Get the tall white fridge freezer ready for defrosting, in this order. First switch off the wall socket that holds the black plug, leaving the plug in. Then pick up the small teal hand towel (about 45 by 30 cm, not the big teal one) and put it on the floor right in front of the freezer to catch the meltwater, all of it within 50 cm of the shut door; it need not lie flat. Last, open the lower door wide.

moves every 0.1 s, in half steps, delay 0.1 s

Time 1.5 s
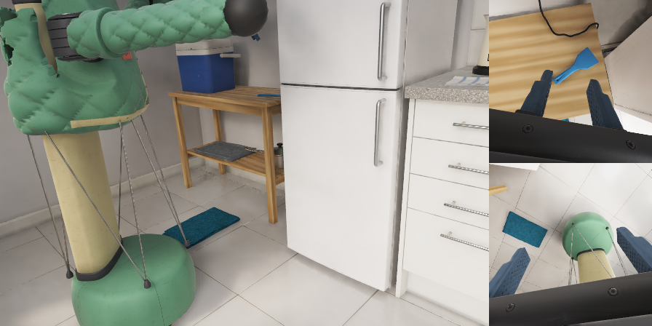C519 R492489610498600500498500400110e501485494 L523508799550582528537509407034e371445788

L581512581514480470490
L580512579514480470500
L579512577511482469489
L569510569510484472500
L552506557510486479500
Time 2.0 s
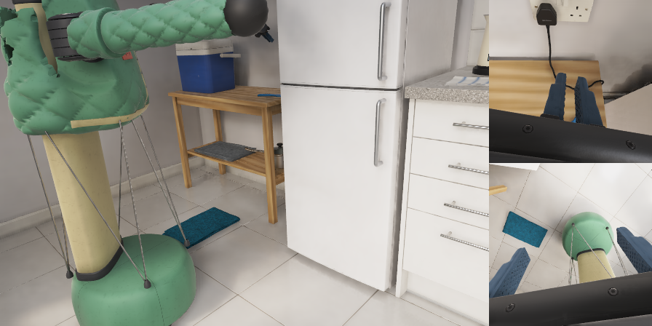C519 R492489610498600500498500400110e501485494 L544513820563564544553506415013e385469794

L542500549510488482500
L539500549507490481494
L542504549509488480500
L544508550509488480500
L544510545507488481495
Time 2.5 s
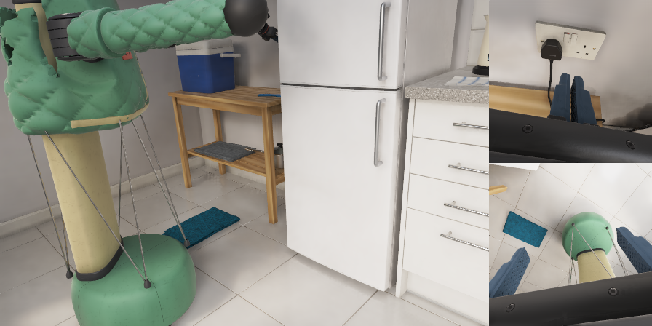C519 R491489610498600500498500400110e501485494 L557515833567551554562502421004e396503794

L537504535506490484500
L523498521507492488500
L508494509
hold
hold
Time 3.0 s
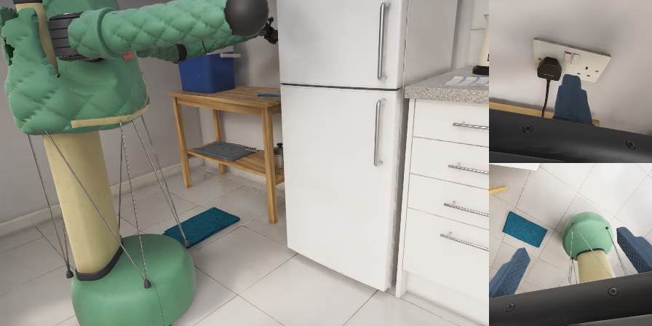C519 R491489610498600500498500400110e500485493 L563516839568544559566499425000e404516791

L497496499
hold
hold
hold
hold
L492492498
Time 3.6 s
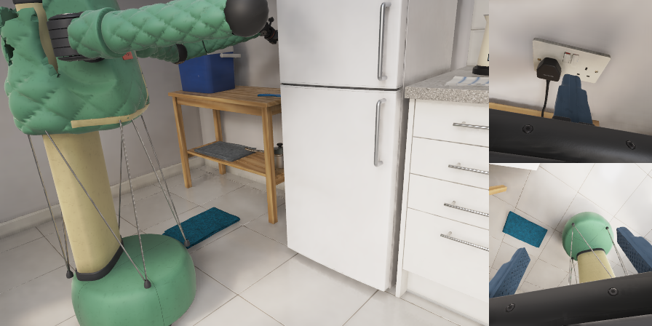C519 R492489610498600500498500400110e501485494 L563516839568543559566499425000e404516791

L489490498
L490492499
L493494500
hold
hold
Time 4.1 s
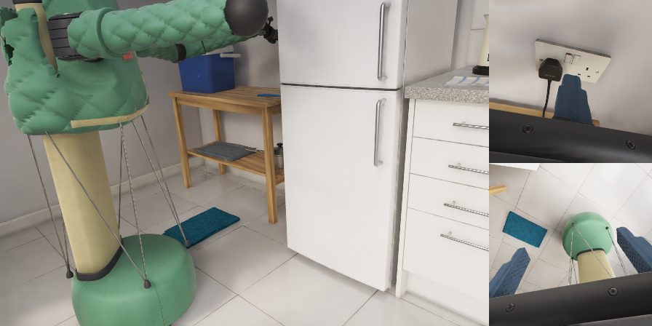C519 R491489610498600500498500400110e501485494 L562515839568543559566499425000e403515792

L507508510
L517520522
L530538538
L534542545
L533542543
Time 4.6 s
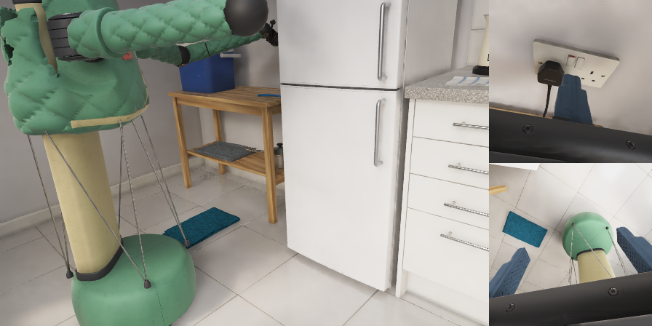C519 R492489610498600500498500400110e501485494 L568523846568544559566499425000e411523788

L527530535
L518512524
L514500517
L512494514
L512494514
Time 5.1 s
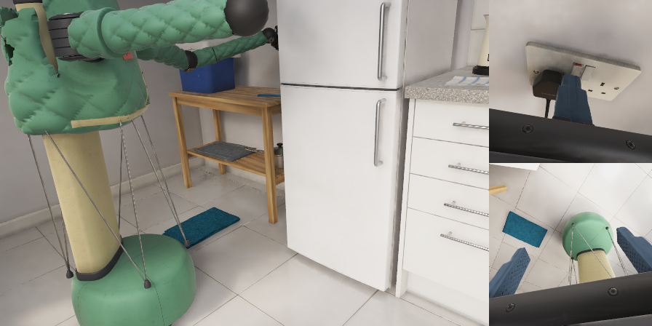C519 R491489610498600500498500400110e501485494 L574527853568544559566499425000e419528784

L508496509
L500496500
L485496488
L473490477
L457476464
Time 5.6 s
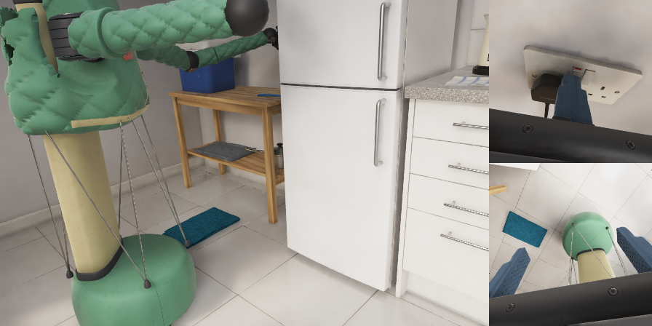C519 R492489610498600500498500400110e501485494 L573527852568543559566499425000e418528785

L447464456
L441456450
L444458451
L456466462e465462516
L471476474
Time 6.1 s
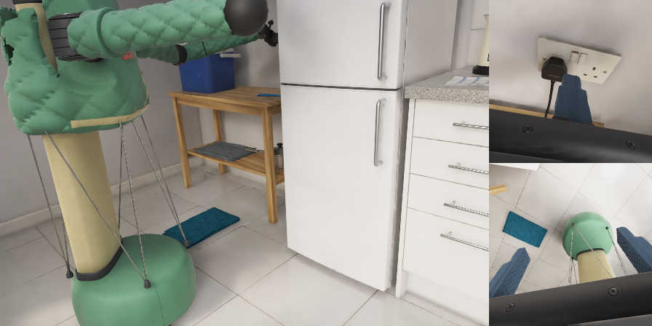C519 R491489610498600500498500400110e501485494 L561518840568543559566499425000e402515792

L484488487
hold
hold
hold
L507504510
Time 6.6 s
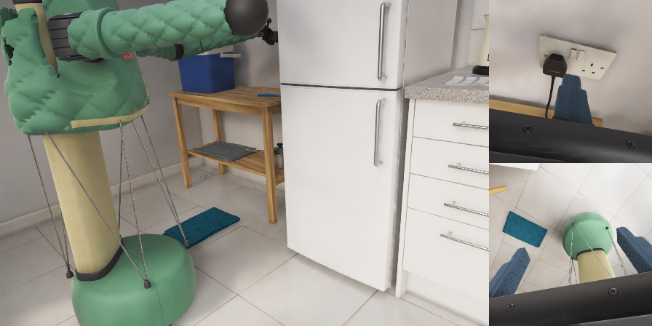C519 R492489610498600500498500400110e501485494 L560517839568543559566499425000e400512793

L522514526
L542530539
L554534546
L551534541
L535520532
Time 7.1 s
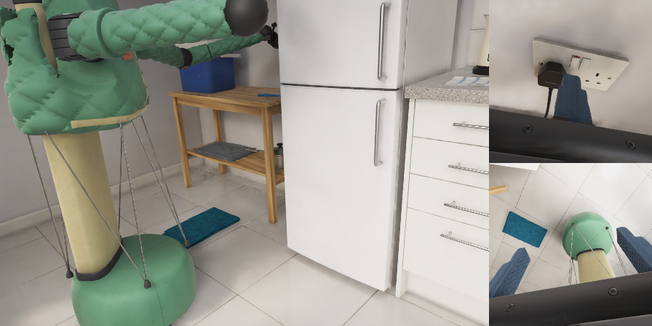C519 R492489610498600500498500400110e501485494 L571526849568544559566499425000e415526786

L520506523
L512496518
L509494518
L512496514
L507496507
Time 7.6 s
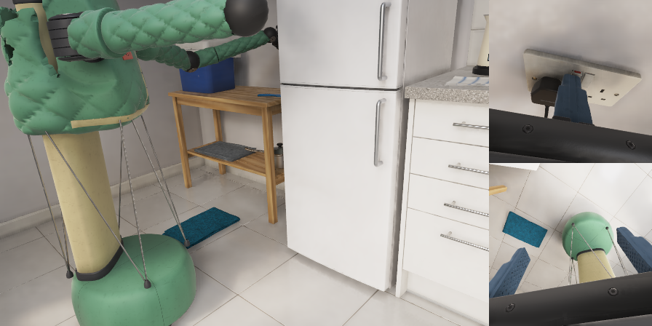C519 R491489610498600500498500400110e501485494 L576527854568543559566499425000e422529783

L501496502
L488496493
L475492480
L454476463
L438460449
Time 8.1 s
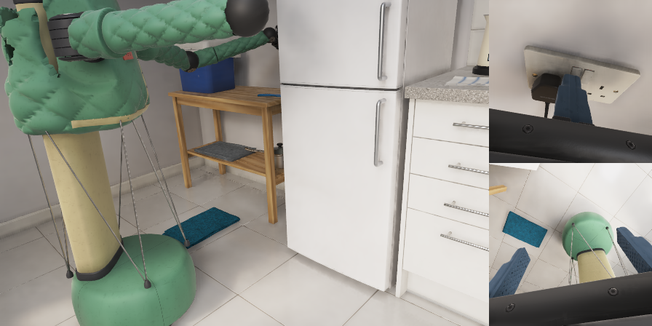C519 R492489610498600500498500400110e501485494 L572526851568543559566499425000e416527785

L433452446e435456528
L441458450
L458466461
L473482473
L484490487
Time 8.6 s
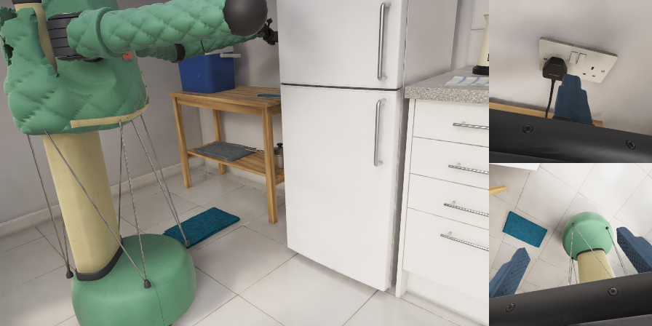C519 R491489610498600500498500400110e500485494 L560517839568543559566499425000e401513792

hold
hold
hold
L475500490498504504500
L455506482495506510514
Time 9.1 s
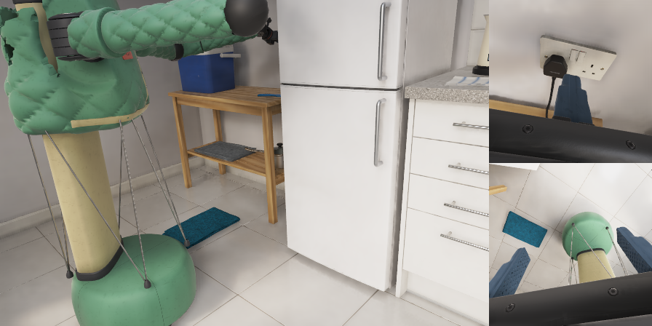C519 R492489610498600500498500400110e501485494 L558518839568545558565499424000e398510793

L445506478496506512507e458384516
L450508475495506510500e469374508
L451506477495506510500
L456510476493508512500e483440497
L450516471491510515500e478454495
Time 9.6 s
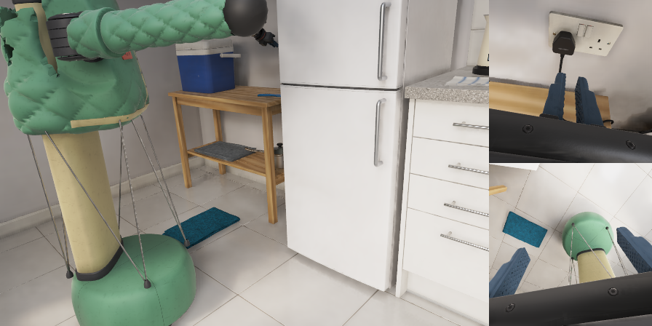C519 R491489609498600500498500400110e500485493 L547521833566554552561503421014e387473794

L427522457490512521500e466438491
L404526448488514525504e459414484
L397526441487514528500
L399530437487516528500
L402534437487516528500
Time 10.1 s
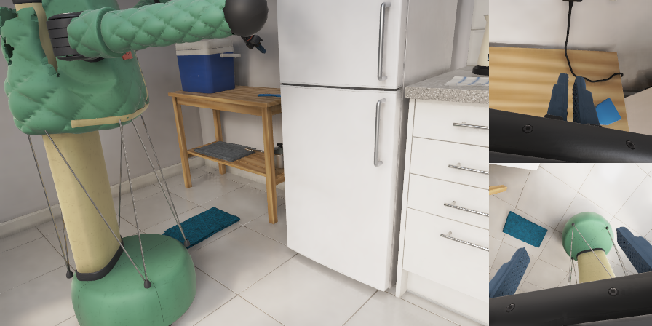C519 R491489610498600500498500400110e500485494 L525528820559571539550506414008e374447789

L402534442485516529504
L401534443485516529500
L398534442487516528500
L397532441487516528500
L397530441486516530504
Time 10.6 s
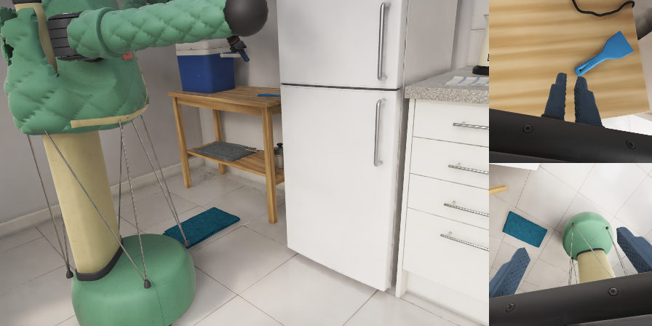C519 R491489610498600500498500400110e501485494 L499538807544587522536506407012e364430781

L395530442486518530500
L395534445486518530503
L398538447486518530500
L402546449486518530500
L406556451485518531500
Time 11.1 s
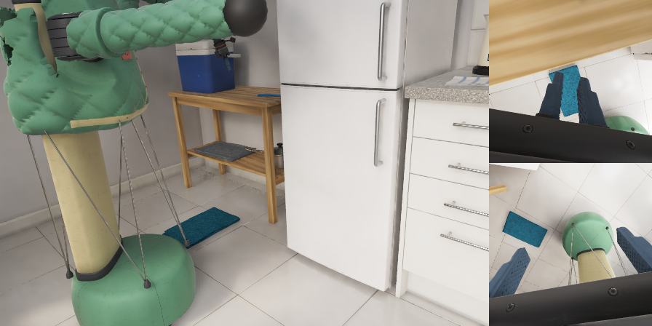C519 R491489610498600500498500400110e501485494 L473548793522597506521502402019e356425777

L411566458487518528508
L420576466491520520500e520516513
L432584473496522512505
L444590479500522507500
L451598484502522503505
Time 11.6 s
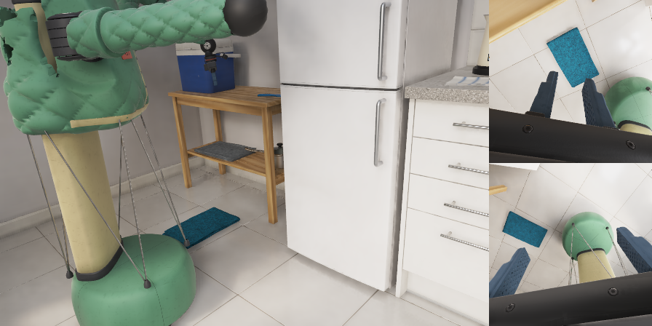C519 R491489610498600500498500400110e501485494 L454569786507600498503497400032e358428779

L461600487501520502500
L467600490501518502505
L471602495501518502500
L473604499501520502505
L476608499501520502500
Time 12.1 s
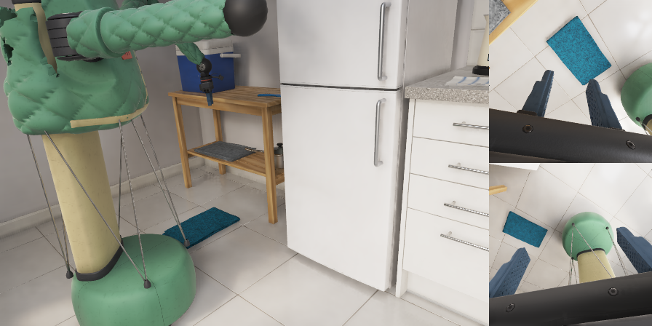C519 R492489610498600500498500400110e501485494 L446597784505600497485498401047e367441786

L478608500501518502505
L481610500501518502500
L485606503501518502504
L486606500501518502500
L488608500503518501503
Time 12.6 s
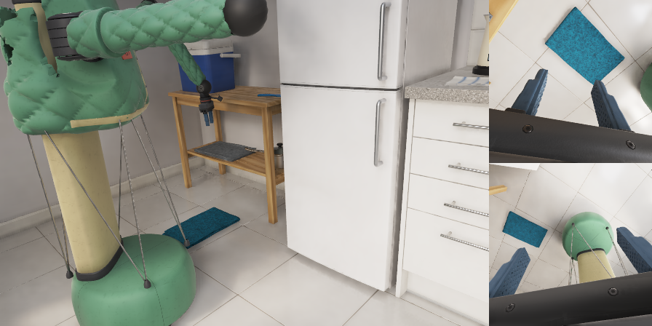C519 R492489610498600500498500400110e501485494 L442626785502600497469497405056e377462793

L491610501503520501500
L491610504501520502504
L493606504501518502500
L495606503501518502503
L499608503503518501500
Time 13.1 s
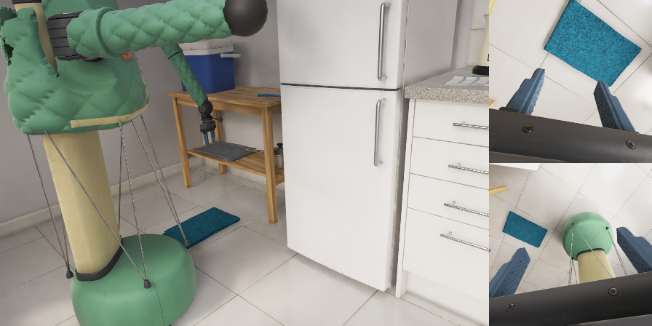C519 R492489610498600500498500400110e501485494 L441656786500600497453497412066e384488796

L501610504503518501503
L502610503501518502500
L503606505501518502504
L506606506503518501500
L507604510503518501503
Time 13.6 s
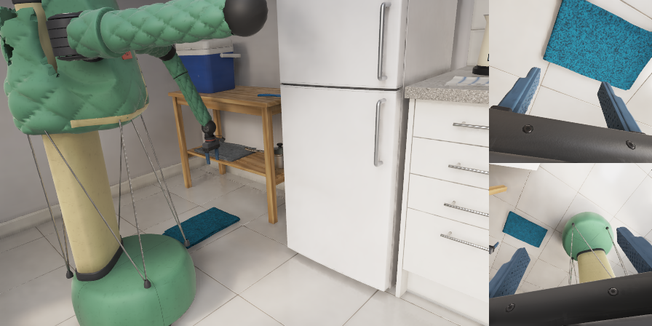C519 R492489610498600500498500400110e501485494 L442686787498600498439497421073e389516793

L505604508503518501500e526610471
L502586506503516501500e525592472
L504566502503512501500e521574474
L501538502501506502500
hold
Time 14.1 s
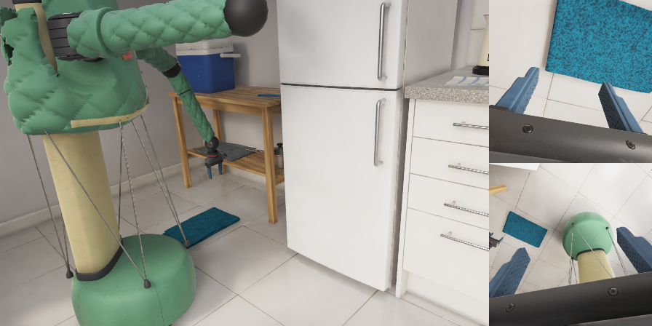C519 R492489610498600500498500400110e501485494 L443707789497600499430497429076e394536787

L499500498502500499504
hold
hold
L499496498500500500497
hold
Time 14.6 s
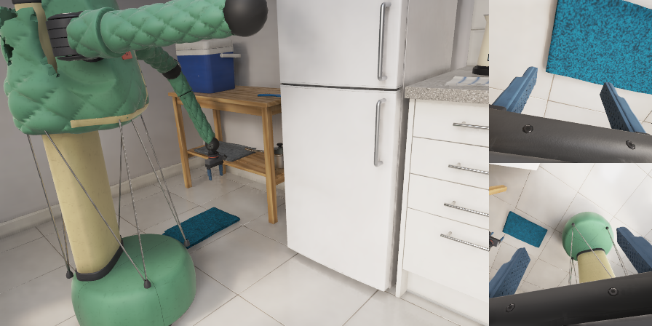C519 R491489610498600500498500400110e501485494 L443708789497600499430497429079e394536787

hold
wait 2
L502496499
L503498498
L503498498
hold
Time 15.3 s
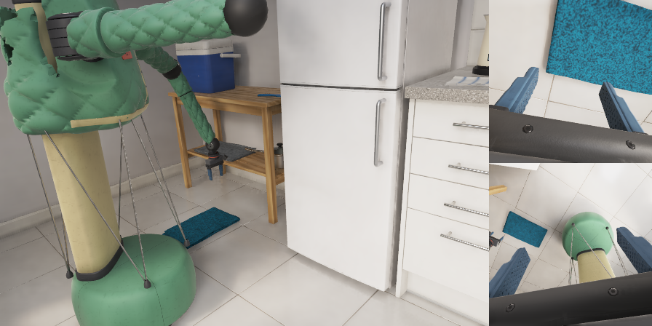C519 R491489610498600500498500400110e501485494 L444708789497600499430497429077e394537787

hold
hold
R498502497 L499500498
R498512497e502518506 L499510498e502522496
R499526498e503534508 L499524498e503536498
R497538499e503546508 L497538499e503550498
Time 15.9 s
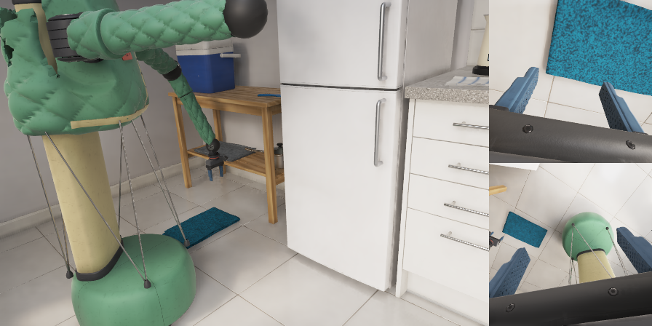C519 R491492610498600500498500400110e501488494 L444711788497600499430497429077e394540787

R497548499e502552506 L500546500e503558493
R496548498e502552503 L499548498e503560493
R498544497e503550505 L499544498e503556493
R498542497e502550506 L499540498e504554495
R498540497e502546506 L499538498e502550496
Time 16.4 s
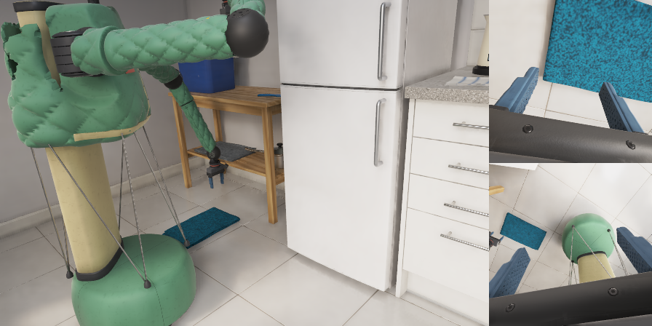C519 R492505610498600500498500400110e501500494 L444724789497600499430497429077e394553786

R496538498e502544506 L499536498e503548498
R497540499e503548508 L499538498e501552497
R497540499e503548508 L500538500e502552496
R499538498e502546506 L498538501e502550496
R498536497e502544506 L499534498e503548498
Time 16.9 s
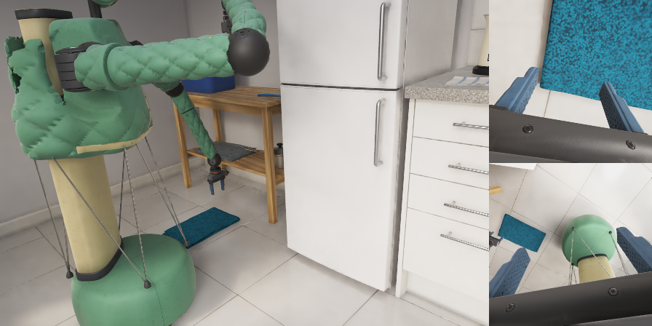C519 R491516610498600500498500400110e501511494 L444735789497600499430497429077e394564786

R498528497e503538508 L499526498e501540502
R496514498e503526508 L499512498
L500502500
hold
hold
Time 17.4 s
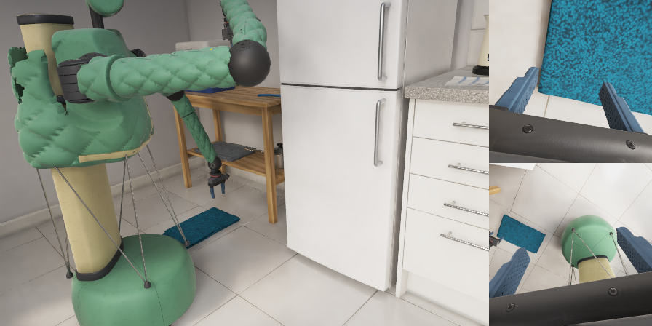C519 R491520610498600500498500400110e501516494 L444739789497600499430497429077e394568787

R499500498
hold
L499508498
L500524500
L500548500
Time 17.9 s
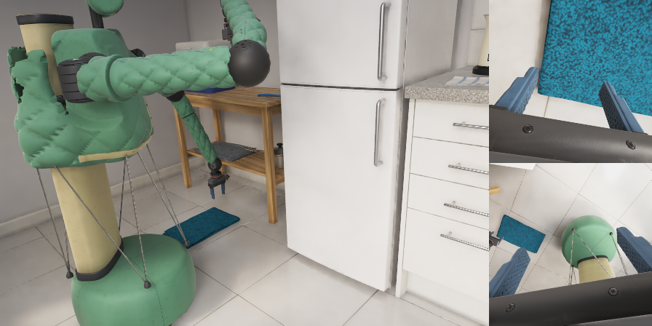C519 R491520610498600500498500400110e501516494 L444742789497600499430497429077e394571786

L501570502
L502588499
L502594499
L499588498
L499572498
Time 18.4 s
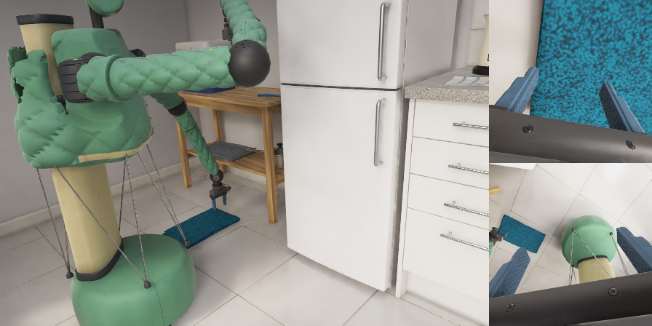C519 R492520610498600500498500400110e501516494 L444764789497600498430497429077e397593775

L500554500
L502540499
L499534498
L499532498
L497522499
